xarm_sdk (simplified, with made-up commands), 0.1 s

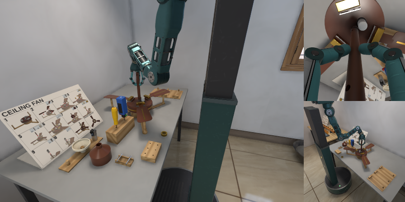R 370 -248 961, 0 1 -100, -30 95 1, 18, tips 0 -16 151, 15 9 151, -15 9 152. Base. Camera -65 596 1249, 34 -85 -41, -93 -36 -3
arm.set_servo_cartesian([370.0, -248.4, 961.0, 179.3, 0.2, -162.5])
arm.set_gripper_position(101)
arm.move_thumb(0.0, -16.3, 150.8)
arm.move_index(15.1, 8.7, 151.5)
arm.move_middle(-15.2, 8.8, 151.5)
base.move(0.0, 0.0, 0.0)

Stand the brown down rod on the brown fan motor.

arm.set_servo_cartesian([369.9, -248.4, 958.9, 179.1, 0.1, -162.5])
arm.set_gripper_position(115)
arm.move_thumb(0.0, -17.5, 150.6)
arm.move_index(15.3, 9.2, 150.7)
arm.move_middle(-15.5, 9.4, 150.9)
